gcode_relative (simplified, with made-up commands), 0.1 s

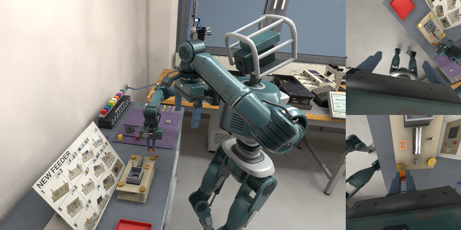R 420 -187 132, 0 1 -100, 92 -39 -1, 13. L 403 105 476, 0 0 -100, 0 -100 0, 110. Base. Camera 721 656 824, -39 -79 -48, -91 41 5

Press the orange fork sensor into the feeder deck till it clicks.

T1 G91 G1 X9.1 Y14.4 Z-0.3 A0.0 B0.1 C-2.2 S0.0
